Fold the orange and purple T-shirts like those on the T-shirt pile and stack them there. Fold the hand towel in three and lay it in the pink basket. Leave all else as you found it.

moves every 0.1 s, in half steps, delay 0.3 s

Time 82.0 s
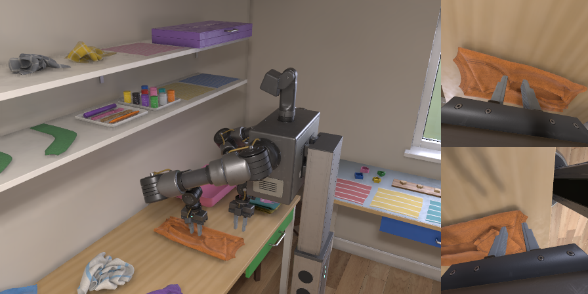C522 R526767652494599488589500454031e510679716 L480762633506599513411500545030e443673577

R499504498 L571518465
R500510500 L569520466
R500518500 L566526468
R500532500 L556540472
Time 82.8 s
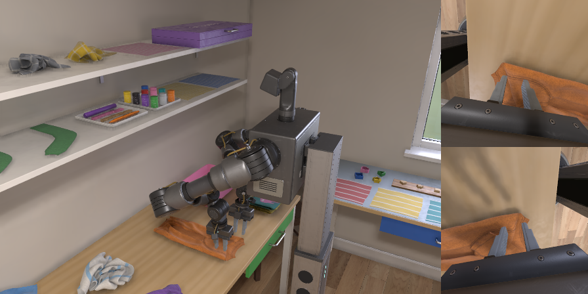C522 R526774652494599488589500454031e513684717 L506774620507599513411500545032e452690577

L504508499
hold
hold
hold
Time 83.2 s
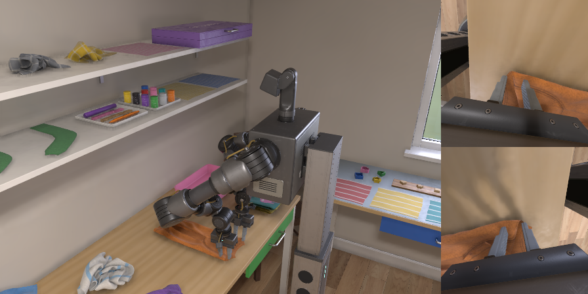C522 R526780652494599488589500454031e515688717 L509780619507599512411500545032e455695575

hold
R500502500 L500502500
R500504500 L500504500
R500506500 L500506500
R499504498 L500506500
R499504498
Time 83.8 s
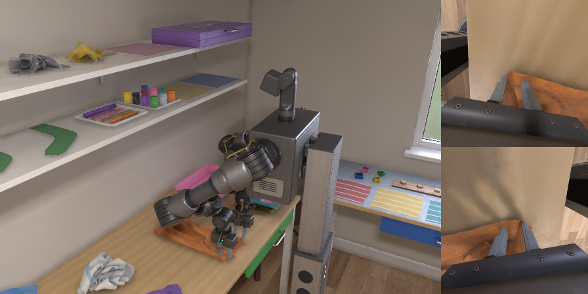C522 R526780652494599488589500454031e516688717 L509780619507599512411500545032e455695575

R502504499 L503504500
R502506499 L503504500
R500506500500500500495 L501504502500500500494
R498504501 L497504502
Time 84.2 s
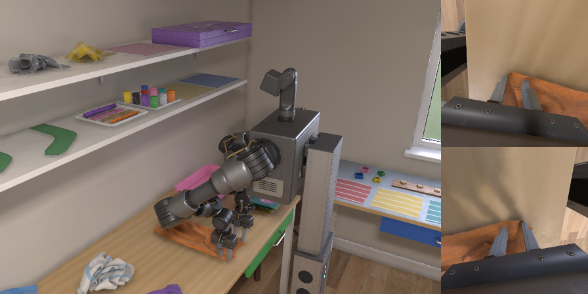C522 R526781652494599488589500454031e516689717 L509781619507599513411500545032e455696574

R497504502500500500490 L495502503500500500490
R494504502 L494502502500500500490
R494504502500500500490 L494504502500500500490
R495504503 L494504502
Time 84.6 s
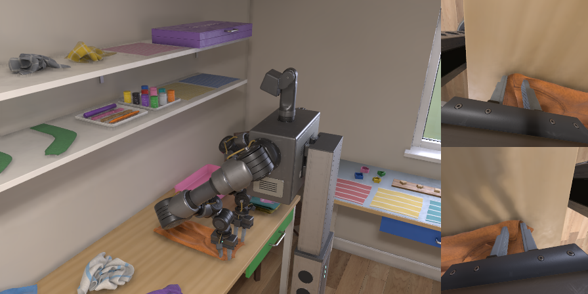C522 R526781652493599488589500454021e516689717 L509781619506599513411500545022e455696574

R497504502499500498497 L494504502500500500496
R495504503 L494504502
R492504503500500500495 L494504502500500500495
R492504503 L492504503
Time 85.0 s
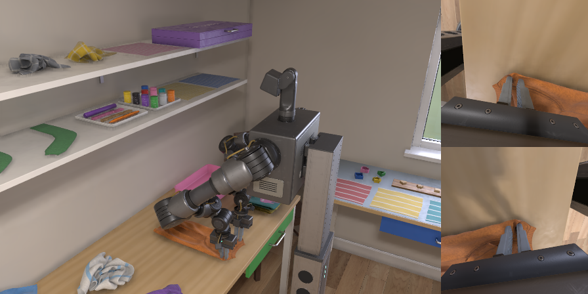C522 R525781652493599488589500454006e516689718 L508781620506599513411500545007e455696574

R494504502 L494504502
hold
hold
hold
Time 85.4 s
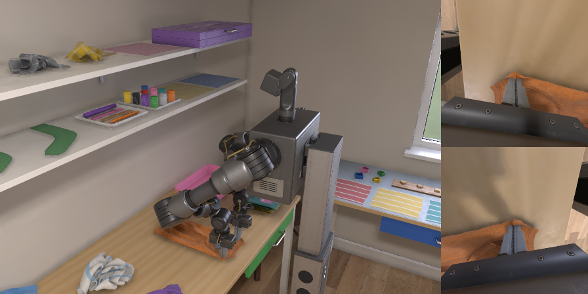C522 R524781653494599488589500454002e516688718 L507781620506599513411500545002e455695574

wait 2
R494488502 L494490502
R489472505 L490474503
R485454506 L486456505
R485440506 L483442507
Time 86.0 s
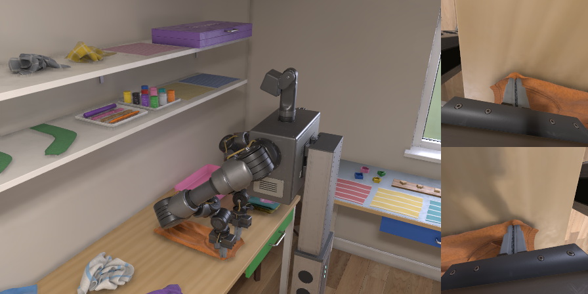C522 R524780653494599488589500454002e516688718 L507781620506599513411500545002e454695574

R480434509 L479436508
R476436512e474438509 L475436510e472440530
R473440514 L470438514e467422536
R470440514 L467440516e469418532
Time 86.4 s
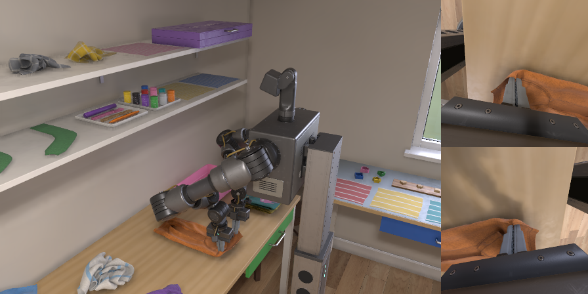C522 R519768655493599488589500454002e512679720 L503768622506599513411500545002e450687578

R467444516498500497500 L466446517498500497500
R464448518497500495500 L464450518497500495500
R458454520498500494500 L458454520497500495500
R452456522498500494500 L455456522497500495500
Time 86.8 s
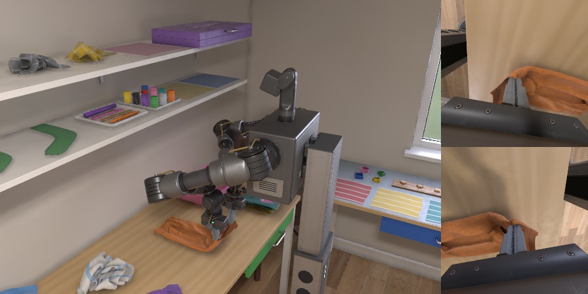C522 R513756658494599487589499454002e508667723 L496756625507599512411501545002e444672583

R450458526497500495500 L451458525497500495500
R451462528497500495500 L450462526498500494500
R449468529497500495500 L448468527498500494500
R448472527498500494500 L448474527498500494500
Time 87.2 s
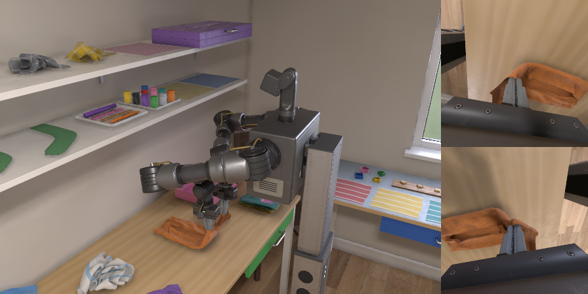C522 R505748662498599486589495454002e509657729 L488748629510599510411505545002e440662581

R453480524498500494500 L456480524497500495500
R463488517 L466486522498500497500
R480494509499500498500 L482492513
hold
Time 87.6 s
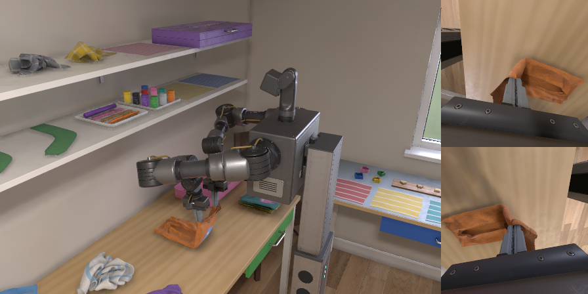C522 R495742668502599484589491455002e510651733 L477743635515599508411509545002e439656579

L500498500500500500500
hold
hold
R491516504499500498500e500502500 L491514504499500498500
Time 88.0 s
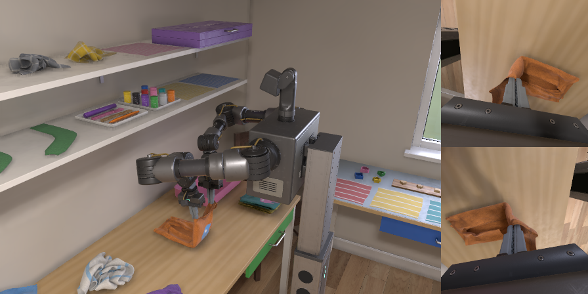C522 R492741669503599483589490455002e510650733 L475742636515599508411510545002e439655580

R481530508498500497500 L484528509498500497500
R475536513497500495500 L479536512497500495500e503512508
R476532512497500495500 L478532511499500496500e504512509
R484520509 L486518508
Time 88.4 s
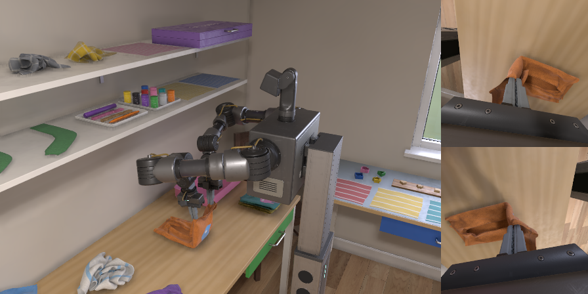C522 R490744670504598483589489455002e510651733 L474744637517598507411512545002e439656580

L496506501
L500500500500500500500
hold
hold
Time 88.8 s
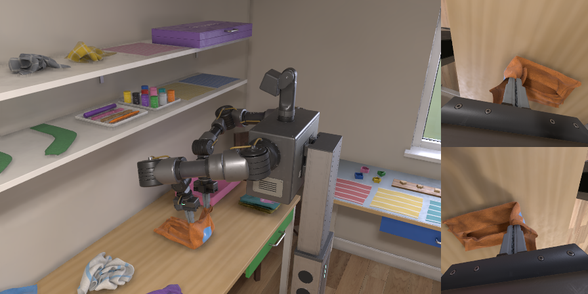C522 R487748671506598481588486455002e510654732 L470749639519598507412514545002e439658581

L500500500 B503500500
B514500500
B529500500
B541500500
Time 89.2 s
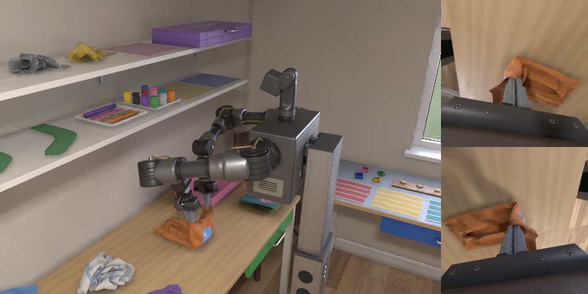C522 R486748672506598481588486455002e510654732 L470748639518598506412514545002e439658581

B544500500
B538500500
B525500500
hold
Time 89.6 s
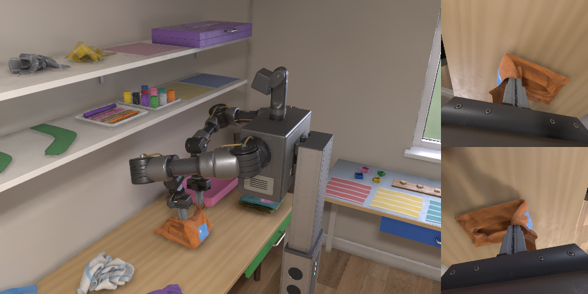C522 R473749678506598481588486455002e496654739 L456749645519598506412514545002e426658588

hold
hold
hold
hold
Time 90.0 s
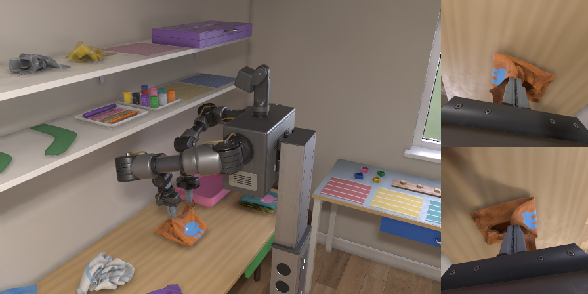C522 R466749682506598481588485455002e491654742 L450749649519598506412515545002e420658591

hold
hold
hold
hold
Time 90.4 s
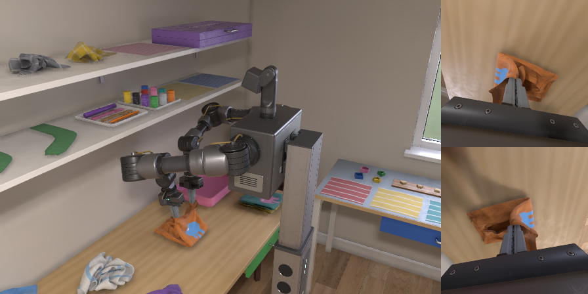C522 R467748681506598481588486455002e491654742 L451749648519598506412514545002e420658591

hold
hold
hold
hold
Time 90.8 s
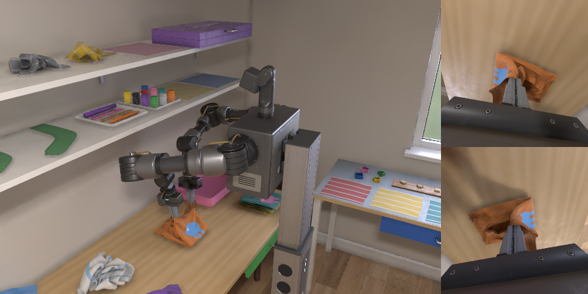C522 R468748681506598481588486455002e491654742 L452748648518598506412514545002e420658591

hold
hold
hold
hold
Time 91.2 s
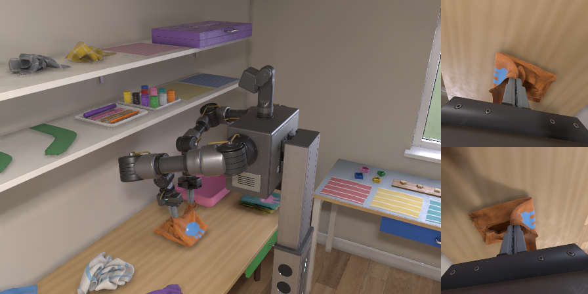C522 R467748681506598481588486455002e491654742 L451749648519598506412514545002e420658591

hold
R493508505498500497500 L492508503498500497500
R489516508495500493500 L487516506497500492500
R482526513495500489500 L481526511496500491500
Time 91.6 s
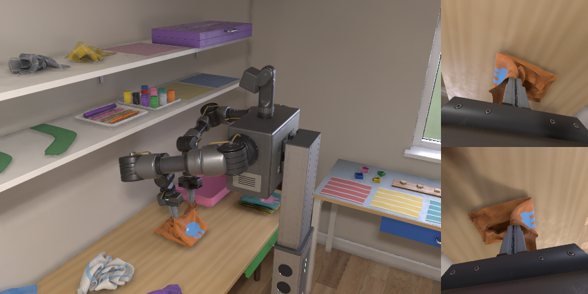C522 R467748681506598481588486455002e491654742 L451749648519598506412514545002e420658591

R478532513495500489500 L475532513495500489500
R476534515494500487500 L472536512494500487500
R476532515494500487500 L475536513494500487500
R476534515495502486500 L476536512494500487500
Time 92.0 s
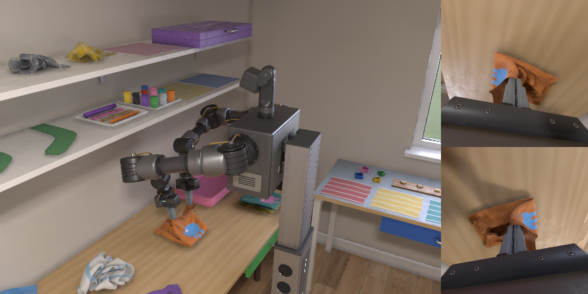C522 R464753683512597478587479456002e490657740 L448753650525597503413521544002e421661593

R476536515495500489500 L478534513495500489500
R478540513494500487500 L475536513493500490500
R476542515494500487500 L475538513492500489500
R478542513495500486500 L478540513494500487500
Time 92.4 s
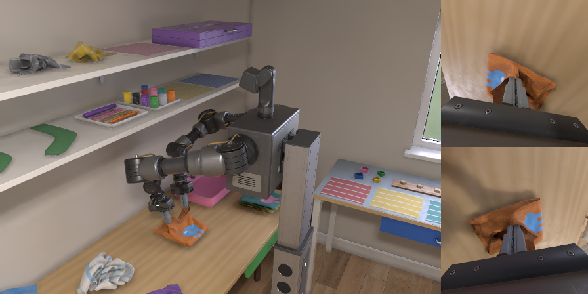C522 R459760686521594473585469457002e488662734 L442761653534594499415531543002e424665601

R481538511495500489500 L479540512494500487500
R486532508496500491500 L481534508494500492500
R487524506498500494500 L483522507495500493500
R492512503 L491510504
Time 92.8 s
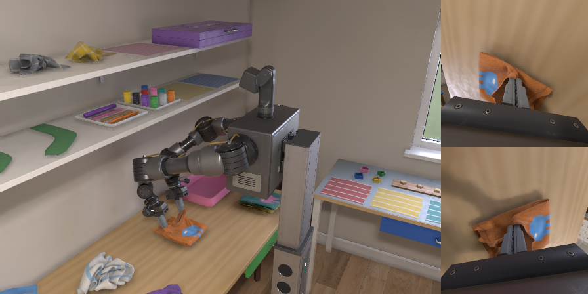C522 R455769689530590469581459459002e485669721 L438769655542590494419541542002e430670613

R496504501500500500500
hold
R500500500 L500500500
hold
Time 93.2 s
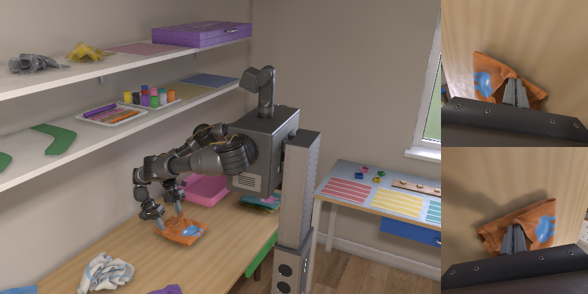C522 R453772690532589468580456459002e483672713 L436772656545589492420544541002e436673621

R498504504 L497504502
R491510509 L490510507
R482512513502500503520 L481514511503500505520
R474512519508500514500 L472512512509500516500
R469506522512500524521 L465506510512500524520
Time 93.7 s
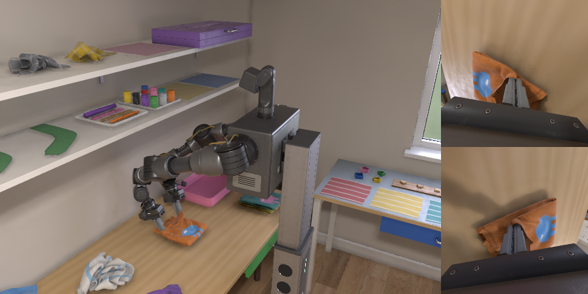C522 R452772690532589468580456459002e483674710 L435772657545589492420544541002e438674623

R467494523516500530500 L460496509514500530500
R470482524515500531504 L463482507515500531500
R479470525515500531500 L468470500516500530500
R487462524514500530500 L478462496516500530500
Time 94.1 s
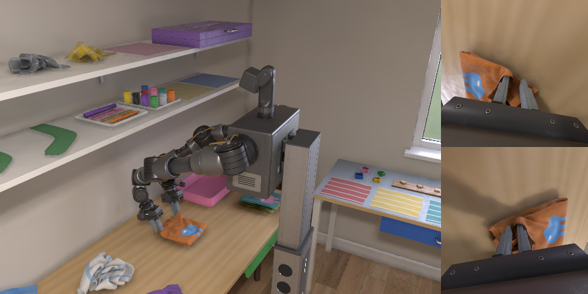C522 R447774694522594473584468457023e485672717 L429775659535594498416532543024e433673616

R497456517514500530500 L486454490515500528500
R509454509511500522500 L501450487512500521503
R520456498505500511503 L516454484
R528460488501500502497 L530458484502500503494
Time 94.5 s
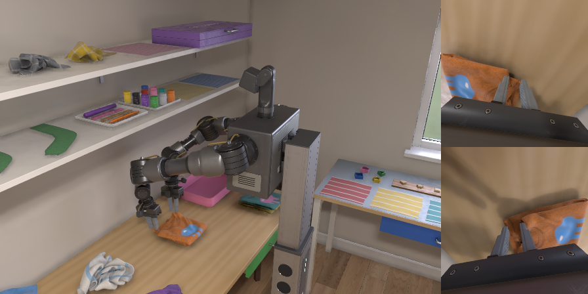C522 R443768699501599484589492455024e489665735 L423768659513599508411508546024e424667600

R533462481 L538462485
R532466480 L535464487500500500493
R529472482500500500500 L530470491e494478495
R521482488 L521482495
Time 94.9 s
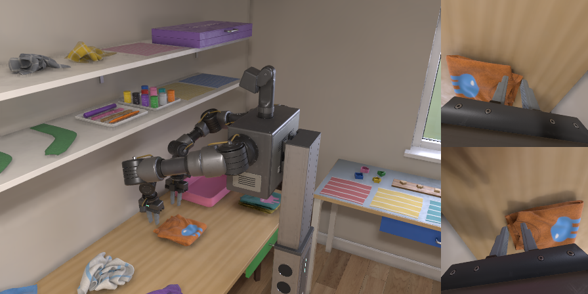C522 R447759698494599488589500454021e492660742 L427759656506599513411499546027e421662592

hold
L503498500499500498500
hold
hold
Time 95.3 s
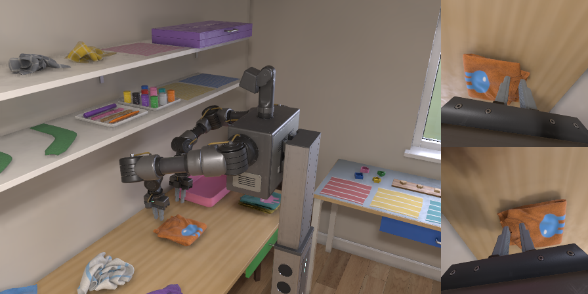C522 R453754695493599488589500454021e493658744 L432754654506599513411499546020e420659591

hold
B491500500
B476500500
R505496497 B461500500
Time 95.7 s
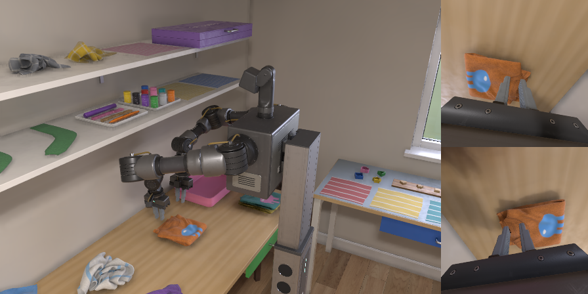C522 R452754695494599488589500454021e493658744 L432754654506599512411500546020e420659591

B451500499
B447500499
B450500499
L498500501 B459500500
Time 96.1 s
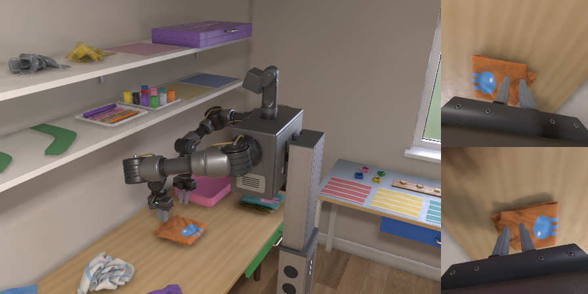C522 R461755690494599487589499454021e506657737 L441754650507599512411501546020e433659585

B473500500
hold
hold
hold
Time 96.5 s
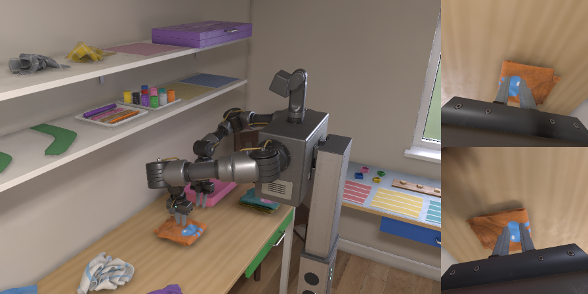C522 R482753680493599488589501454021e522658730 L461753640505599513411499546020e449659577

hold
hold
R505518487503500508510 L516520501503500508511
R505542477508500514521 L522544504508500514522
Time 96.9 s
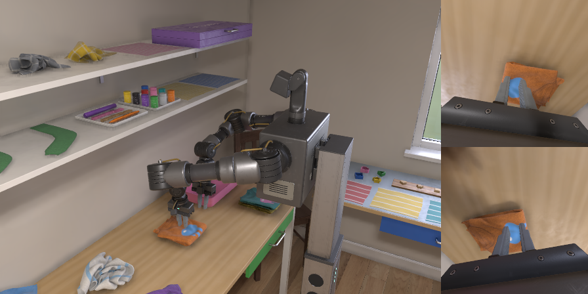C522 R481755681494599488589500454021e522658730 L461754640506599512411500546020e449659577

R507556473510500517500 L529556506510500517500
R507548473509500516500 L525546507509500516500
R508530480505500511500 L518528504505500511500
R504510492
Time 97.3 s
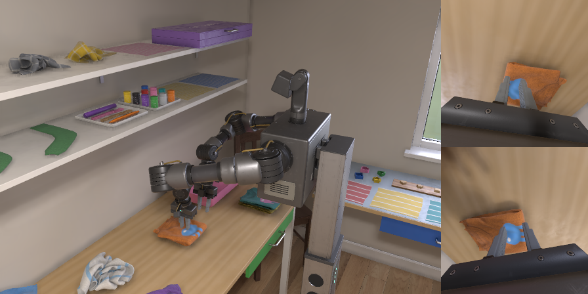C522 R482760677488599491589507454042e522663727 L464759640500599515411493546034e451665577

hold
hold
L500500500
R500506500 L500506500
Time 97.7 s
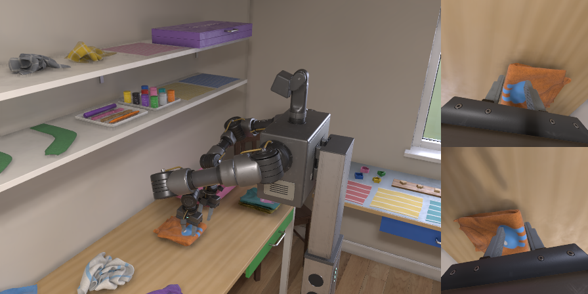C522 R483765674481598494588514455042e522667726 L467764641494598519412486545042e452668577

R500514500 L500518500502500499500
R500526500498500501500 L496532501
R496536501 L491542501502502499500
R496544501497498502500 L494548502503502498500
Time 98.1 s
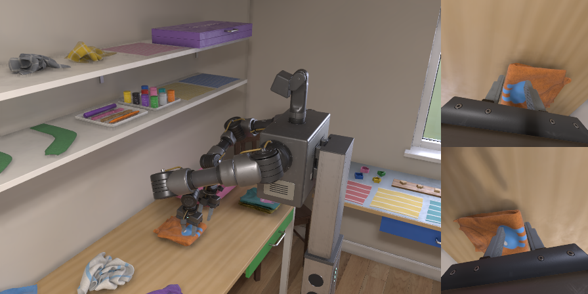C522 R483766674481598494588514455042e522668725 L467765641494598519412486545042e452669577

R497546500 L498548504
R498540501497500502500e505522494 L501542504504500499500e510524503
R499532498 L500532507
R500520500498500501500 L498520504
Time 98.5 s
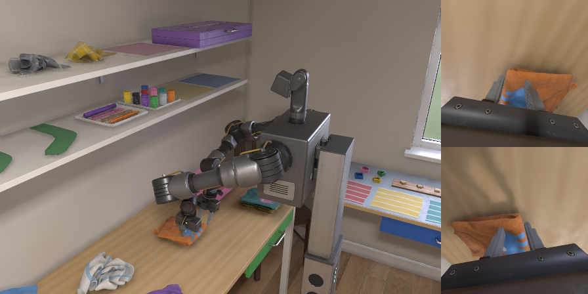C522 R482773674480598492588514455042e524674724 L465774642495598520412486546042e454675576

L498510501
R500502500
hold
hold
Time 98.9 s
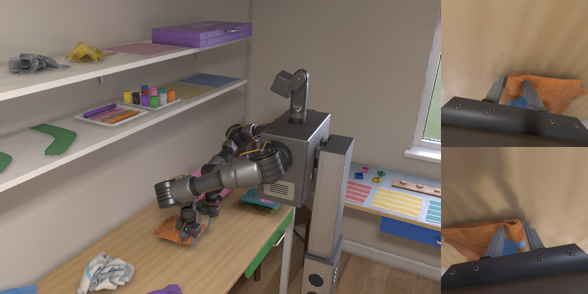C522 R482779674480598491588514455042e524676723 L465780643496597522412486546042e455678577

hold
R500500500 L500502500
R500502500 L500504500
R499504498
R499506498 L501504502
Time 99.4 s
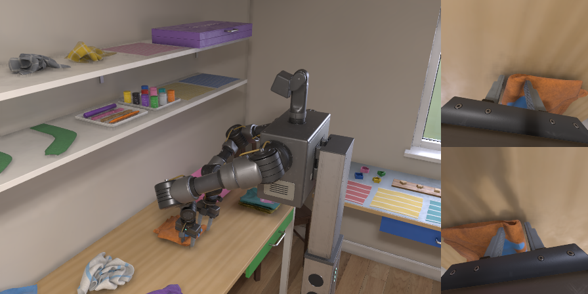C522 R482780674480597491588514455042e524676723 L465780643495597522412486546042e455678577

R499506498
R498506501
R498504501 L500502500
R498504501500500500493 L500504500500500500493
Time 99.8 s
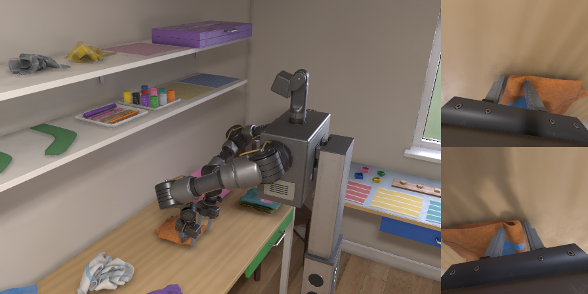C522 R482781674480598491588514455042e524677723 L465781643495597522412485546042e456678577

L498504501
R497504500500500500486 L497504502499500498486
R497504502 L497502502
R497504502499500498492 L497504502500500500492
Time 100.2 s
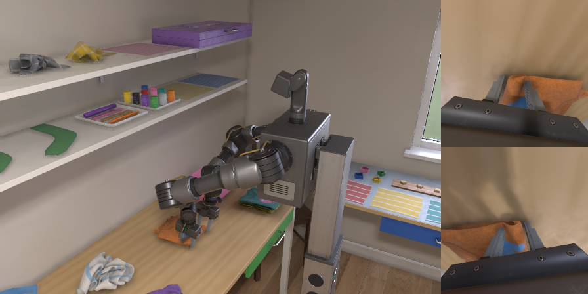C522 R482781674479597491588515455035e524677722 L465781643495597522412485545036e456679577

R495504503 L497504502
R497504502500500500493 L496506501499500498493
R497504502500500500500 L494506502
R495506503499500498492 L496506501499500498494
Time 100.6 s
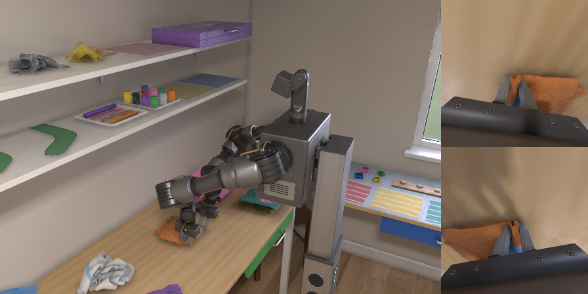C522 R481781675480597491588514455021e524677722 L464781643495597522412485545021e456679578

R495506503 L496504501
R496506505502500499495 L496506501500500500495
R495506506502500499495 L494506502500500500495
R496506505 L494506502
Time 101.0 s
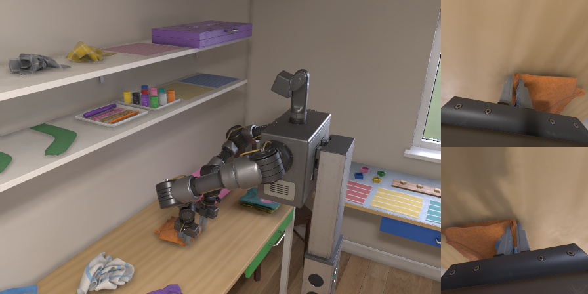C522 R480781675479597491588514455008e524677722 L463780644495597522412485545008e456678578

R496506505 L494506502499500498500
hold
hold
L497506500
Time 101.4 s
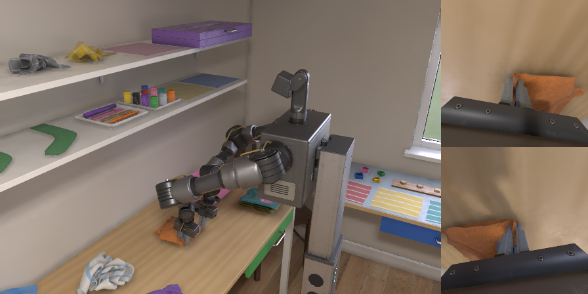C522 R479781675480597491588514455007e524677722 L463780644495597522412485546008e456678578

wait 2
R496488505501500502500 L496492501501500502500
R493470507502500503500 L494474502501500504500
R491450511503500508500 L490454503503500508500
R491436511505500511500 L486436505505500511500
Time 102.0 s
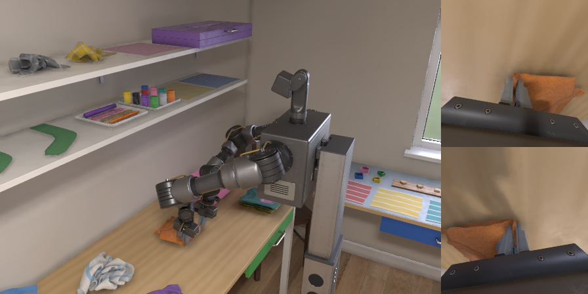C522 R479780675479597491588515455007e524676722 L463780644495597522412485546008e455678578

R485430510508500514500 L486428505508500514500
R483430510509500516500e492452513 L486428508510500517500e484456487
R481428511510500517500 L483430507510500517500
R484428512510500517500 L480430509508500519500
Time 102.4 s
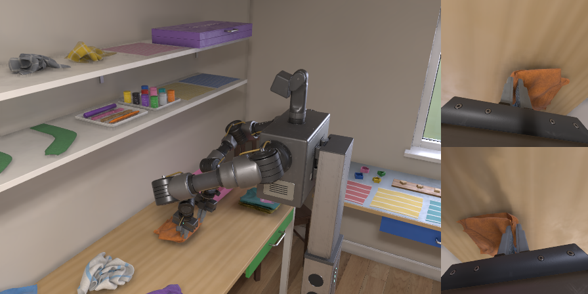C522 R477768678472596495587523456007e524669727 L460768645488596526414477545008e452672575

R483428510508500519500 L479428512508500519500
R483428510508500519500 L480428514507500517500
R481428508510500517500e490450503 L482428513509500516500
R480430507509500516500 L483430510509500516500
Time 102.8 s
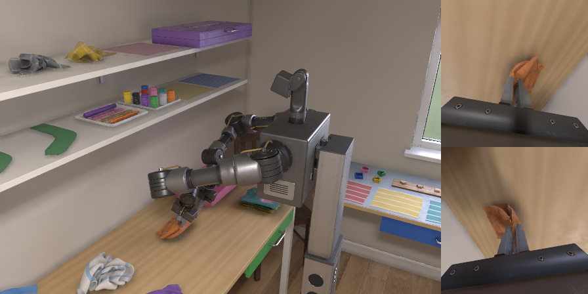C522 R473753680461592501583536458007e523660730 L456754647476592532417463543008e450663573

R482428506509500516500 L482428506509500516500
R486428505508500514500 L483426504506500515500e492452503
R492428503506500513500 L487426506506500513500e495444506
R494430502506500513500 L490428507506500513500
